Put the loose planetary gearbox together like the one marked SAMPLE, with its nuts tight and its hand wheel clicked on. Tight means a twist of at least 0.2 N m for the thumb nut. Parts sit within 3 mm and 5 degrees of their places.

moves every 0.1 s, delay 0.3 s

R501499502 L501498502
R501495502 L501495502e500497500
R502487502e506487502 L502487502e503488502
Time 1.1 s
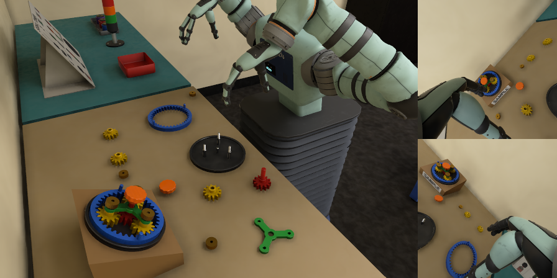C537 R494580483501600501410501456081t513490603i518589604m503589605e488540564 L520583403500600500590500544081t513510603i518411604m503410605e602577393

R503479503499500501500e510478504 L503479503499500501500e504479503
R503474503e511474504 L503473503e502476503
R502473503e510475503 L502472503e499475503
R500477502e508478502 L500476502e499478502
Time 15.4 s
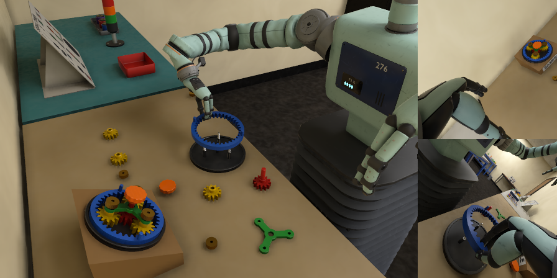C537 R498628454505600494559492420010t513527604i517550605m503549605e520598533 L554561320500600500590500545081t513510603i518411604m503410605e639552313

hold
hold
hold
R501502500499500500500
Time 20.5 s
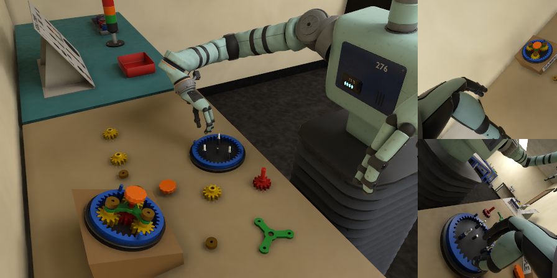C537 R497635447507599488563486424036t513516605i518563605m503564605e519604527 L554561321500600500590500545081t513510603i518411604m503410605e639552313

R508498442504500503500
R508498442503500503500e489503445
R509501446503500504500
R509505453503500504500
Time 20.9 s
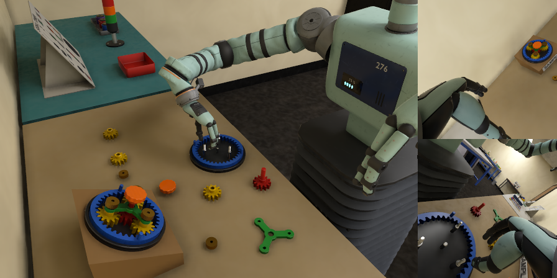C537 R500634423504600495564493423037t512515605i518564605m503564605e511604507 L554561320500600500590500545081t513510603i518411604m503410605e639552313

R508511463502501503500
R507516473501501502500
R504514486
R502509496
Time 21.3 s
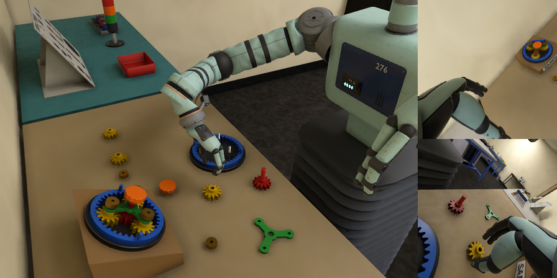C537 R502636404501600500564500423037t512515605i518564605m503564605e509604490 L554561320500600500590500545081t513510603i518411604m503410605e639552313

R501504501
hold
hold
hold
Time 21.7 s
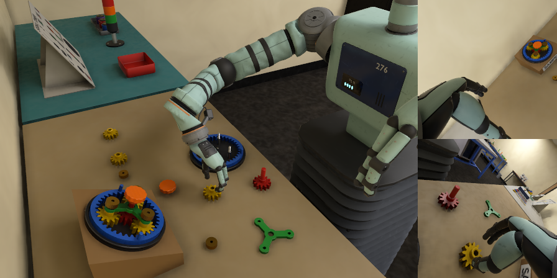C537 R504641398499600501564501423037t512515605i518564605m503564605e511607482 L554561320500600500590500545081t513510603i518411604m503410605e639552313

hold
hold
R500499502
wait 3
R500503501
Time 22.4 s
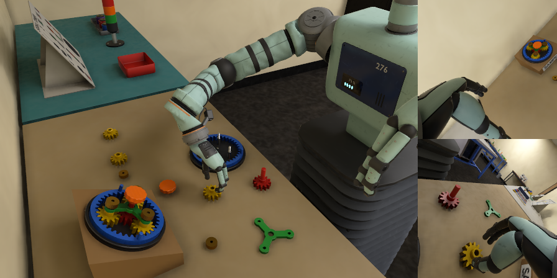C537 R504642398499600500564501423037t512515605i518564605m503564605e511607483 L554561320500600500590500545081t513510603i518411604m503410605e639552313

R500507501
R500508501
R500508502t500503500i500497500m500497500
R500506502t500509500i500491500m500491500
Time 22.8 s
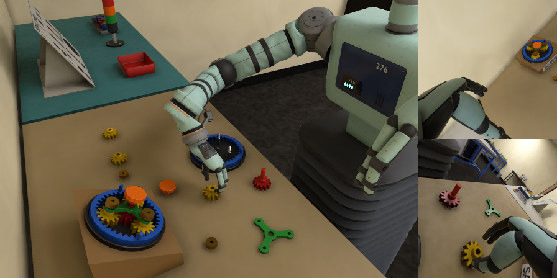C537 R503643398499600500564501423037t512515605i518564605m503564605e511608483 L554561320500600500590500545081t513510603i518411604m503410605e639552313

R500504502t500512500i500488500m500488500
Rt500512500i500488500m500488500
R500500501t500503499i500497499m500498499
Rt501508498i500494498m501497499
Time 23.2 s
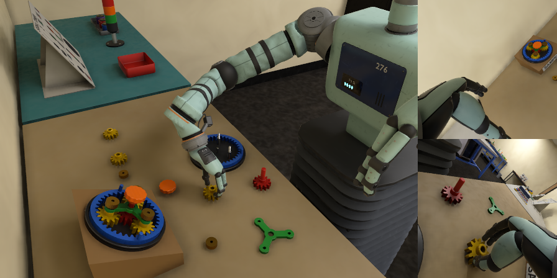C537 R503647398499600500564501423022t513522605i518556606m503557606e512610482 L554561320500600500590500544081t513510603i518411604m503410605e639552313

Rt501514495i500491497m501496498
Rt502515495i499490497
Rt501515495i499490497m500495498
R501498502m500494498
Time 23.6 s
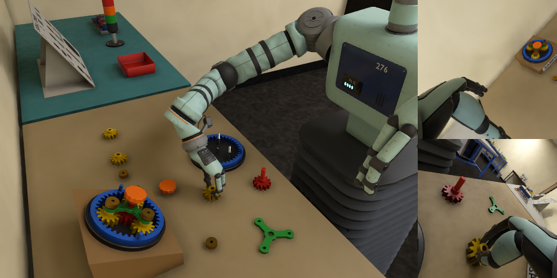C537 R503647398499600500564501423012t513527604i518551605m504552605e512610482 L554561320500600500590500545081t513510603i518411604m503410605e639552313

R500494504t501512496i500492497m500495498
R499487509t501509497i500494498m500496498
R498476523
R497468537t501511497
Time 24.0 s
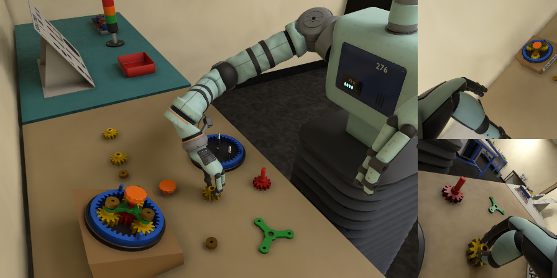C537 R503647399499600500564501423011t512528604i517550605m504552605e512610482 L554561320500600500590500544081t513510603i518411604m503410605e639552313

R494469551t502513496i499493497
R491474560501501499500t502514495i499492497m500495498
R492484556501501499500t502515495i499491497
R494493547
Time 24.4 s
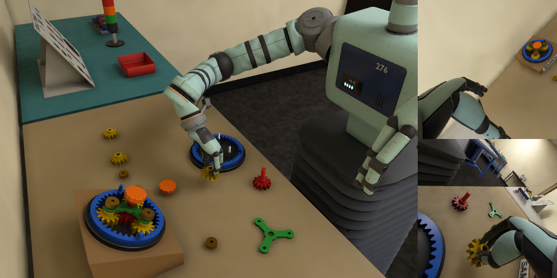C537 R502636410498600500563501423011t512527604i518550605m503552605e510606492 L554561320500600500590500544081t513510603i518411604m503410605e639552313

R496499533t502514495
R497502520
R499505509t501511496i500492497
R500506503t501509498i500494498m501496499
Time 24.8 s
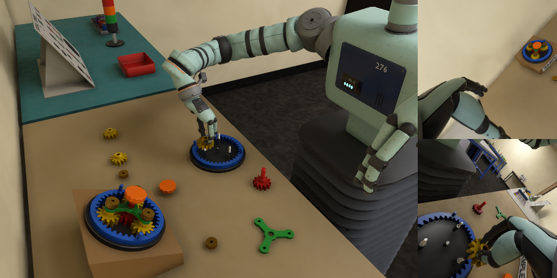C537 R498631434499600500563501422011t513528604i517550605m503552605e512600515 L554561321500600500590500545081t513510603i518411604m503410605e639552313

hold
hold
Rt501510497
hold
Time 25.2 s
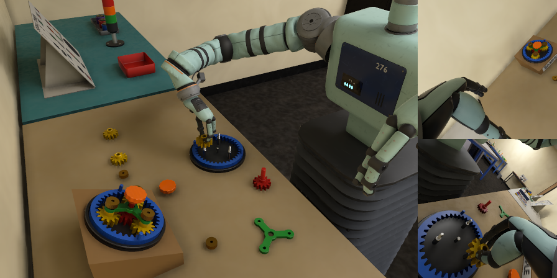C537 R498634436499600501563501422011t513527604i518550605m503552605e513601517 L554561320500600500590500545081t513510603i518411604m503410605e639552313

R501499501500501500500
R501500500499502500500
R501502499499503500500
R502503500
R502503501
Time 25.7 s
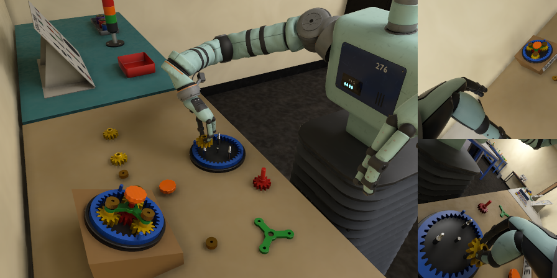C537 R498634436499600501562501421011t513527604i518550605m504552605e513601517 L554561320500600500590500545081t513510603i518411604m503410605e639552313

R501503501
R501504501
R501504501
R500503501
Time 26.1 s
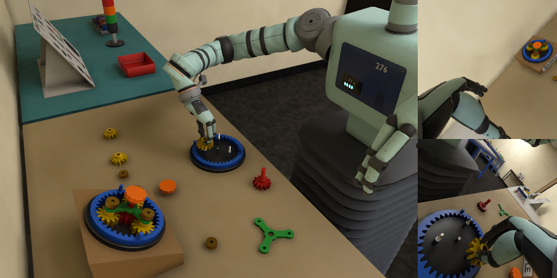C537 R498635436499600500560501420011t513527604i518550605m504552605e514602517 L554561320500600500590500545081t513510603i518411604m503410605e639552313

R500503500
R501504500
R501504500
R501504501
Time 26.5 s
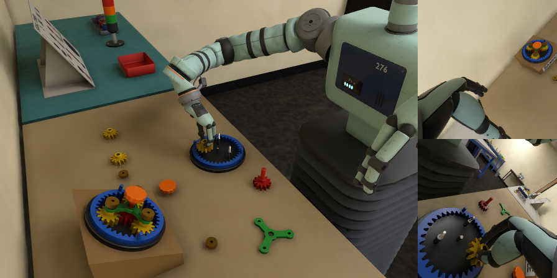C537 R498638436499600500560501420011t513527604i518550605m504552605e514604517 L554561320500600500590500545081t513510603i518411604m503410605e639552313

R501504501
R501504500m500495498
R501503500
R501503500i500495499
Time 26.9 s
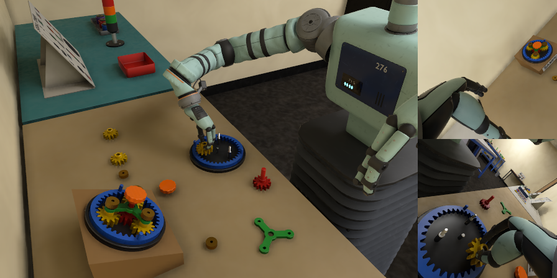C537 R498640436499600500560501420011t513527604i518550605m504552605e515605517 L554561320500600500590500544081t513510603i518411604m503410605e639552313

R501503501e503507498
R501504501e503507498
R501504500
R501503500
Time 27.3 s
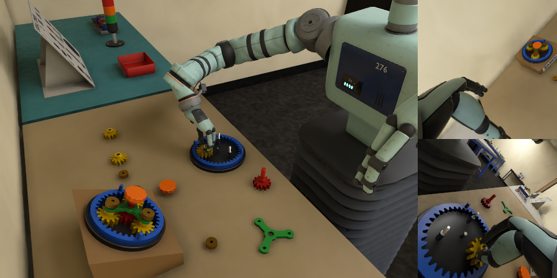C537 R498643436500600500560501420011t513527604i518550605m504551605e515607517 L554561320500600500590500545081t513510603i518411604m503410605e639552313

R501503500
R501504501
hold
hold
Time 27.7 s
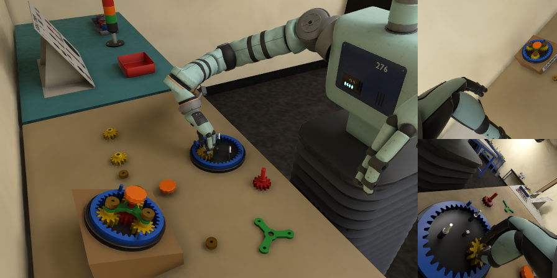C537 R498644436500600500560500420011t513527604i518550605m504551605e516608516 L554561320500600500590500545081t513510603i518411604m503410605e639552313

R501499501t501508497i499496498m500496498
R501498501t500503499i500499499m500499499
R501497501t500499500i500501500m500501500
R501495501t500499500i500501500m500502500
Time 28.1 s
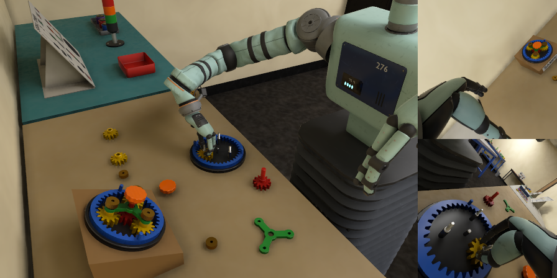C537 R498646436500600500560500420011t513527604i518550605m504551605e516609516 L554561320500600500590500545081t513510603i518411604m503410605e639552313

R501491500t500498500i500502500m500502500
R501486500t500498500i500503500m500502500
R501479500t500495500i500507500m500505500
R499475500500502500500t500497500i500504500m500503500
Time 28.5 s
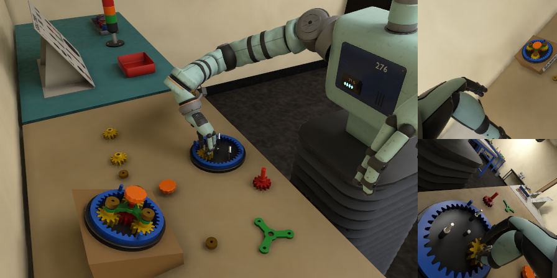C537 R498645436499600500560501420015t513525604i518552605m503553605e516609517 L554561320500600500590500545081t513510603i518411604m503410605e639552313

R491481500500506500500t500493500i500508500m500507500
R481489499500511500500t500493500i500507500m500507500
R465495498499520500500
R450498498499529500500
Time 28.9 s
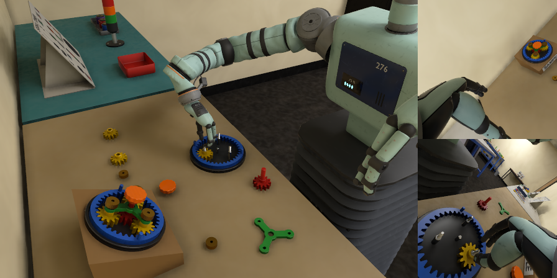C537 R496635435499600500557501418025t513521604i518558605m503558605e514603517 L554561320500600500590500545081t513510603i518411604m503410605e639552313

R443499497500533501500
R441499497500534501500
R440499496500535501500
R441500495500535502500
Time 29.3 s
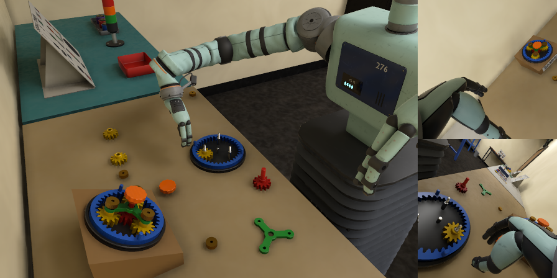C537 R476635434500600501521500402036t513515604i518564605m503564605e512601514 L554561320500600500590500545081t513510603i518411604m503410605e639552313

R443499496500534502500
R448501499500531502500
R459509500500525502500
R471516499500517502500
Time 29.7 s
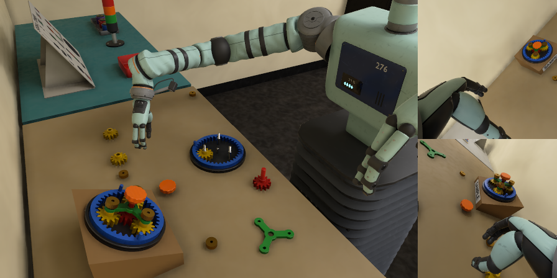C537 R453635432501600501475501403036t513515604i518564605m503564605e509599507 L554561320500600500590500545081t513510603i518411604m503410605e639552313

R484514500500510502500
R493508500501505502500
R499503500
R501500501
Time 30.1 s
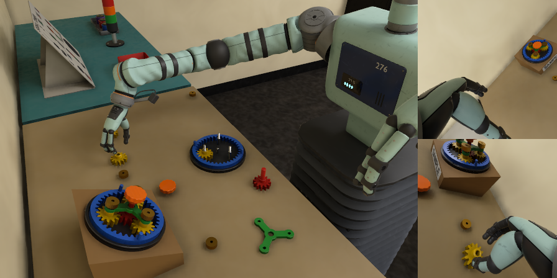C537 R436640432501600500446501416036t513515604i518564605m503564605e507597495 L554561320500600500590500545081t513510603i518411604m503410605e639552313

hold
hold
R501503501
R501507500
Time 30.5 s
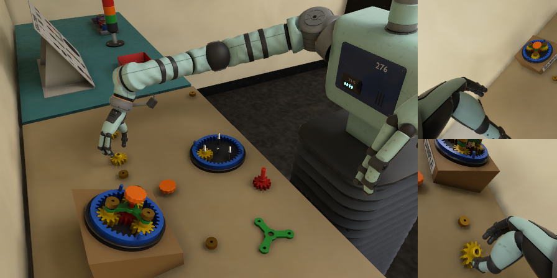C537 R435642432500600501444501417036t513515604i518564605m503564605e507598493 L554561320500600500590500545081t513510603i518411604m503410605e639552313

R501508501499499500500
R501507502t500503500i500497500m500498500
R501505501t500509500i500492500m500492500
R502503501t500512500i500488500m500488500
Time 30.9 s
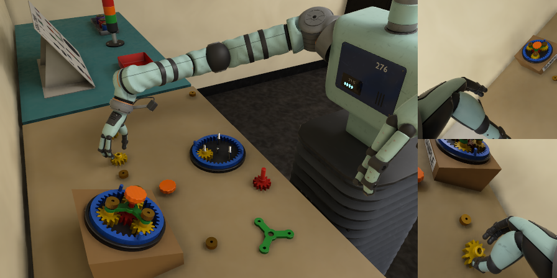C537 R435645432500600501444500417036t513515604i518564605m503564605e508599493 L554561320500600500590500545081t513510603i518411604m503410605e639552313

R502501501t500511500i500488500m500488500
Rt500502500i499498500m500499500
Rt501506498i499496498m500499499
Rt501512496i499493497m500498498
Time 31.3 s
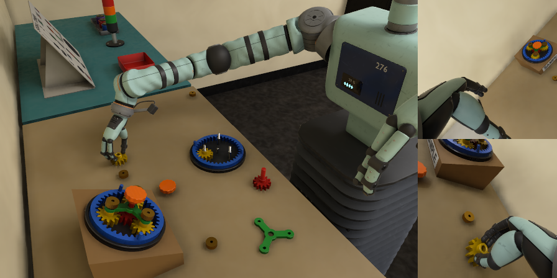C537 R435647432500600500444500417015t513525605i518553606m503553605e508600492 L554561320500600500590500544081t513510603i518411604m503410605e639552313

Rt501515495i500491497m500496498
Rt501510497i500493498m500497499
Rt501507498
hold
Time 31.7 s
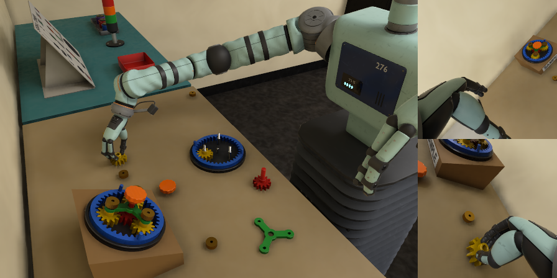C537 R435647432500600500444500417011t513528604i518551605m503553604e508600492 L554561320500600500590500545081t513510603i518411604m503410605e639552313

Rt501508498m500496499
R502498500
hold
hold
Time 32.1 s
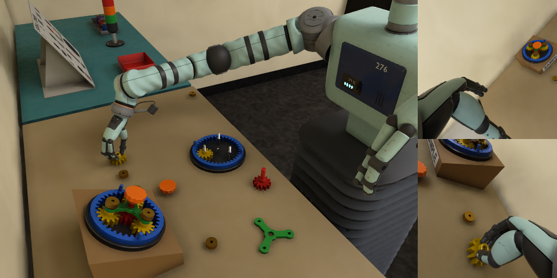C537 R435647432500600500444500417011t513528604i518551605m503553605e508600492 L554561320500600500590500544081t513510603i518411604m503410605e639552313

R501498501
hold
R503495502
R507490503500499500500
R518482506500495500500
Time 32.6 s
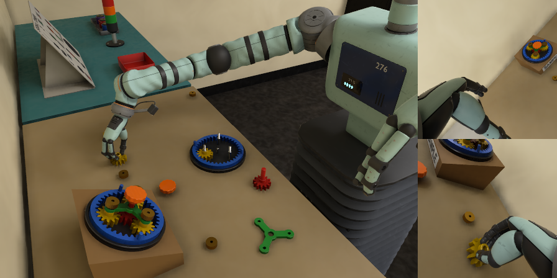C537 R435647432500600500444500417011t513528604i518551604m503552605e508600492 L554561320500600500590500545081t513510603i518411604m503410605e639552313

R532471510500490500500t500510497m501496499
R545466513500486500500t501512496i499493498m501495498
R553469516500484499500t501513496i499492498m501494498
R556478518500483498500t501514495
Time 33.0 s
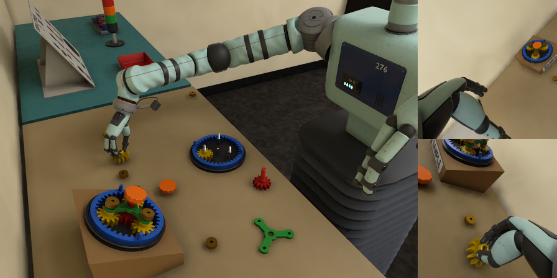C537 R440641433499600501449500414011t513528604i518551604m503552605e509600503 L554561320500600500590500544081t513510603i518411604m503410605e639552313

R556490517500482498500
R556497517500482498500i500492497
R558499517500482498500
R559499516500482499500
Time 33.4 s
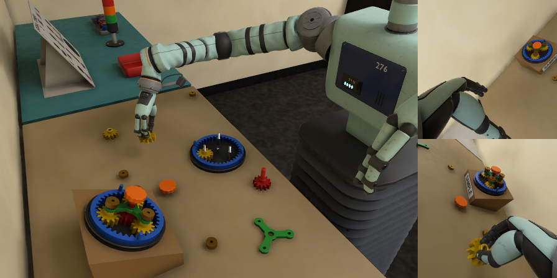C537 R460631439498600501467500406011t512528604i517550605m504552605e512598518 L554561320500600500590500545081t513510603i518411604m503410605e639552313

R559498514500482499500
R556498513501484498500
R549499512501486498500
R537501509500489498500
